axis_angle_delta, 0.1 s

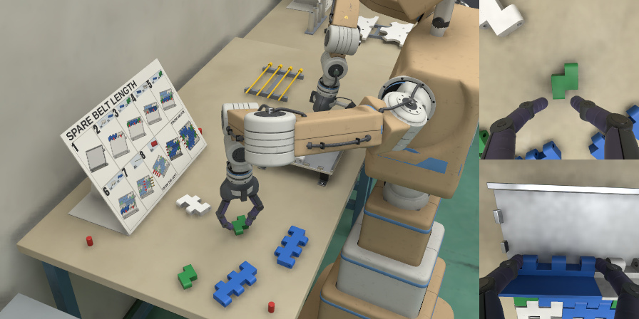R 291 -22 928, 12 1 -99, -6 100 0, 93, tips 0 -55 146, 0 54 146. L 329 384 900, 0 0 -100, -69 -72 0, 30, tips 0 23 146, 0 -23 146. Base. Camera -116 1219 1830, 37 -70 -61, -88 -47 0

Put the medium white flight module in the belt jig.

right position: 0.0 0.0 0.0; rotation: 0.68 0.68 -0.27 0.1; gripper: 9.5; thumb: 0.0 -0.2 0.0; index: 0.0 0.2 0.0
left gripper: 3.0; thumb: 0.0 0.1 0.0; index: 0.0 0.0 0.0
base: 0.0 0.0 0.0
